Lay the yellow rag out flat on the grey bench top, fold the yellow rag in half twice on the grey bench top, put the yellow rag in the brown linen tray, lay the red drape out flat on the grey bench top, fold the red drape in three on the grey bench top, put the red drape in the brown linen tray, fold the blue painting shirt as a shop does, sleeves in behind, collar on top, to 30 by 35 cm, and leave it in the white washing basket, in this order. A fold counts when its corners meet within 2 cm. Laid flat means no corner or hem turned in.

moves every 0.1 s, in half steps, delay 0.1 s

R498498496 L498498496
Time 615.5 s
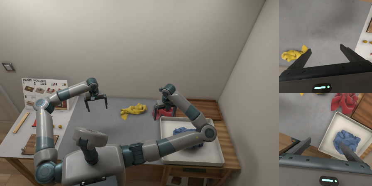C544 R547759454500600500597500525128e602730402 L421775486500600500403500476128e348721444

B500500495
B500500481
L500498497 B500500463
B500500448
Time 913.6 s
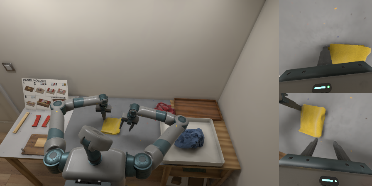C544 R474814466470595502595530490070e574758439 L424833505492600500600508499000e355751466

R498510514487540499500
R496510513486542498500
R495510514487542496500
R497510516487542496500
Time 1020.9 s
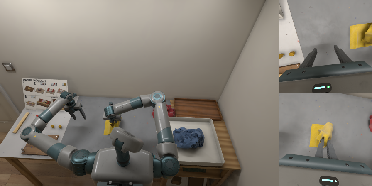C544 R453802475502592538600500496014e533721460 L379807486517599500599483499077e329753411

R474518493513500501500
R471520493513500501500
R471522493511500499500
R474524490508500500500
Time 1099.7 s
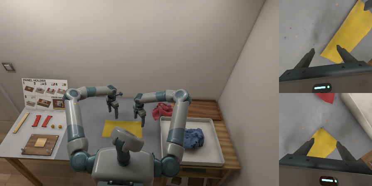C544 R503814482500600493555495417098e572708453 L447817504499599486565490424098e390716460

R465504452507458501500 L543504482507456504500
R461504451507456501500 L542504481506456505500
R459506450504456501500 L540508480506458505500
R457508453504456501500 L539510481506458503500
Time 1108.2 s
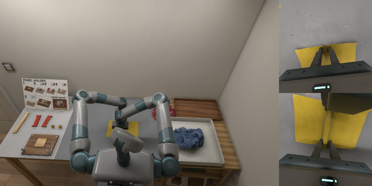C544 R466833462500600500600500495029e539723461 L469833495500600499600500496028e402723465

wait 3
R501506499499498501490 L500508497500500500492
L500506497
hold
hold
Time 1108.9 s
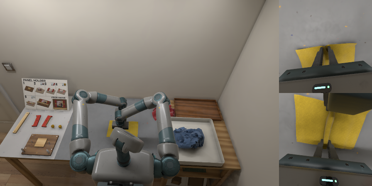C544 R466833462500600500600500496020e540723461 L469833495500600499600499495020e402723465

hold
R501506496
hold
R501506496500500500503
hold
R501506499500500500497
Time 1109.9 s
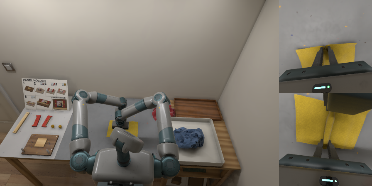C544 R466833462500600500600500496014e539723461 L469833495501600499600499495017e402723465

R501506496
L497508497499498501494
R501506496497500500500 L497506497499498501494
R501506496497500500508 L497506497499500501508
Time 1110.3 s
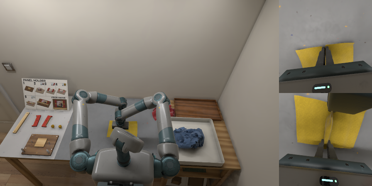C544 R466833462500600501600500496014e539723461 L469833495500600499600500496004e402723465

L500506497500500500500
R501498499500500500500 L501498499
hold
hold
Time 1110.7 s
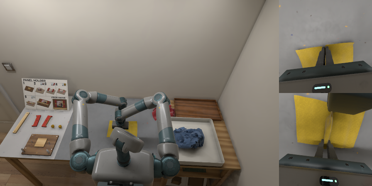C544 R466833462500600500600500496014e540723461 L469833495500600499600500496013e402723465

hold
hold
R501500499500500500490 L500500497500500500494
R501502499 L500502497500500500494
R501504499500500500494 L501502499500500500495
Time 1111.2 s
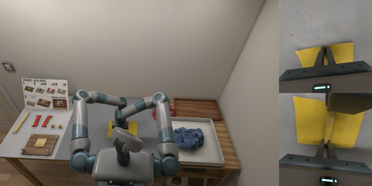C544 R466833462500600500600500496012e540723461 L469833495500600499600500496004e402723465

R501504499500500500494 L501504499
R501504499500500500494
hold
L501506499
hold
R501506499
L501504499
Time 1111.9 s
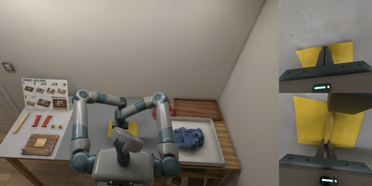C544 R466833462500600500600500495012e539723461 L469833495500600498600500496004e402723465

R501504499
hold
hold
R501504499500500500514
R501504499500500500510
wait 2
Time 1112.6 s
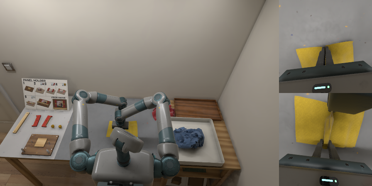C544 R466833462500600500600500495022e539723461 L469833495500600498600500496004e402723465

hold
hold
R501504499500500500510
hold
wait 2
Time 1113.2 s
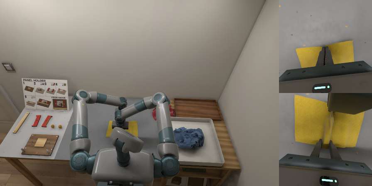C544 R466833462500600500600500495032e539723461 L469833495500600498600500496004e402723465

hold
hold
R501504499500500500510
hold
hold
R501506499
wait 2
R501500499
hold
R501498499
R501496499
hold
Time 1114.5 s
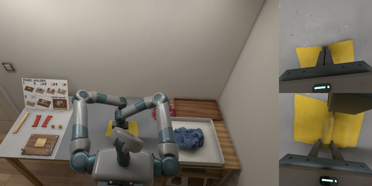C544 R466833462500600500600500495042e539723461 L469833495500600498600500496004e402723465

hold
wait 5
R503498497500500500513
R504498498
R506496500
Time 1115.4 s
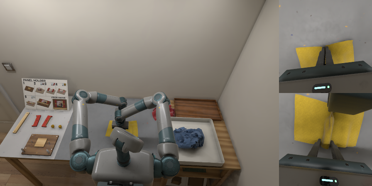C544 R466833462500600500600500495055e540723461 L469833495500600498600500496004e402723465

R509496502
R507496501500500503500
R506496500
hold
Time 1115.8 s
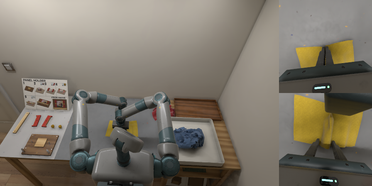C544 R467832463500600500600500495055e541722461 L469833495500600498600500496004e402723465

hold
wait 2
R503502497500498497500
hold
R503504497
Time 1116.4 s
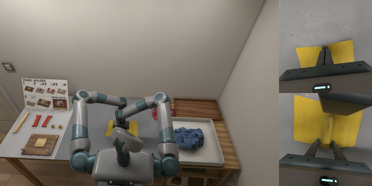C544 R467832462500600500600500496055e541722461 L469833495500600498600500496004e402723465

hold
hold
hold
R501500499
R501502499
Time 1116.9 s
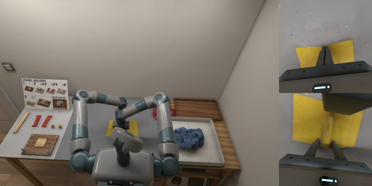C544 R468833462500600500600500496055e541723461 L469833495500600498600500496004e402723465

R501504499
R500506500
R501508499
hold
hold
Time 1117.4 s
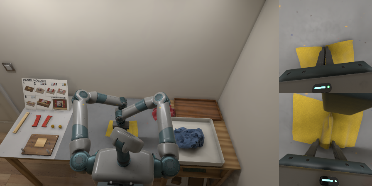C544 R468833462500600500600500496055e541723461 L469833495500600498600500496004e402723465

hold
R501506499500500500490
hold
R501504499
R503504500500500500497
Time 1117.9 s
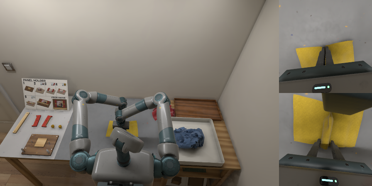C544 R467833462500600500600500496045e541723461 L469833495500600498600500496004e402723465

hold
hold
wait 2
R501506499500500500490
R501506499500500500490
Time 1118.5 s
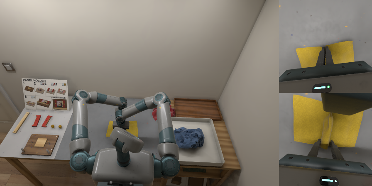C544 R468833462500600500600500496033e541723461 L469833495500600498600500496004e402723465

R501504499
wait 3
R501504499500500500493
hold
R501506499
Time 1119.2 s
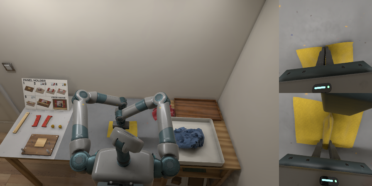C544 R468833462500600500600500496026e541723461 L469833495500600498600500496004e402723465

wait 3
R501504499500500500493
hold
hold
R501506499
hold
hold
R501506499500500500490
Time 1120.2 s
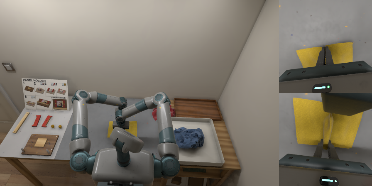C544 R467833462500600500600500496020e541723461 L469833495500600498600500496004e402723465

R501504499500500500490
R501504499500500500493
R501504499500500500493
R503504497500500500494
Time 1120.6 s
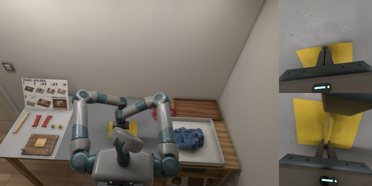C544 R467833463500600500600500496013e541723461 L469833495500600498600500496004e402723465

R503504497500500500494
R503504497500500500494
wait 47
R501500499 L499500499
R501494499 L499494499
R500484500 L497484500501500501500
R499474499 L496474499
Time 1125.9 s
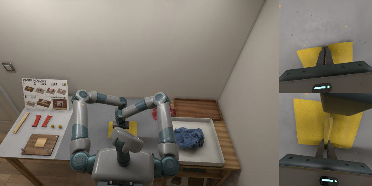C544 R467833463500600499600500496012e541723461 L469833495500600498600500496004e402723465

R497466497 L497466497
R494464495 L498464496503500500500
R494462497 L497466497
R496464499 L497468497
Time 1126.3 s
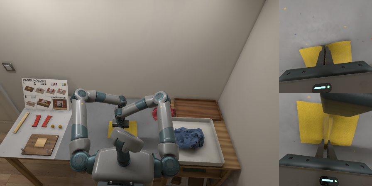C544 R467827462500600500600500496012e541720460 L468828495500600500600500496004e400719464

R497470500 L496472499
R497478497 L497478497
hold
L500492497
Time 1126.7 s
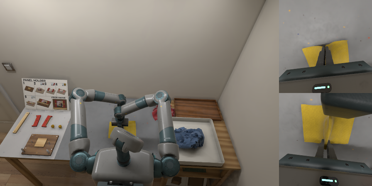C544 R466823463500600500600500496012e541717460 L467824495500600500600500496004e399717463

R501496499 L501496499501500501500
hold
hold
hold
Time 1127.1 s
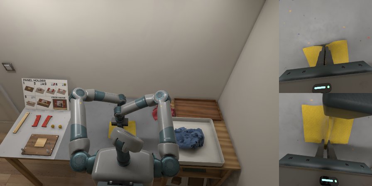C544 R466823463500600499600500496012e541717460 L467824495500600500600500496004e399716463

R501492499 L500490497
R501484499503502500500 L499482499
R499472499 L497468497
R497460497 L496458496500502500500
R496452496 L494450497
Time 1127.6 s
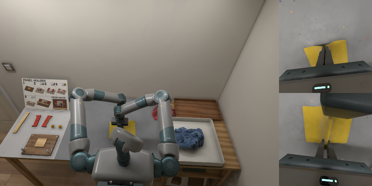C544 R466821463500600500600500495012e542716459 L467822495500600501600500496004e399715462

R493448496e500470492 L494448497
R491446498 L493446499499500501500
R487446499499500504500 L490444499499500504500
R484446499499500510500 L484444499499500510500
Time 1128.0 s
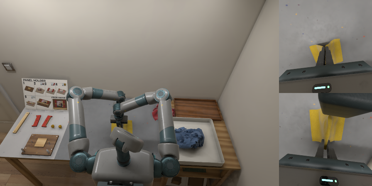C544 R464812463500600501600500495012e542709458 L466813495500600500600500495004e396710460

R482446499501500517500 L482446499499500516500
R482450499501500523500 L480448498501500523500e535458494
R480456498501500525500 L480454498503500527500
R479468500501500528500 L477464498503500530500
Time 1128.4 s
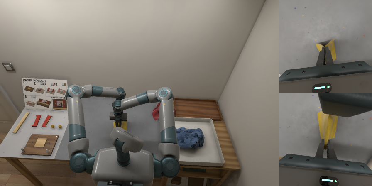C544 R461804463491600501600509495012e548707457 L462804495491600500600509495004e400703458

R476480500501500531500 L474478498501500531500
R474490498501500531500 L473488500501500531500
R474494498501500531500 L473494500501500531500
R476496497501500531500 L474494498501500531500
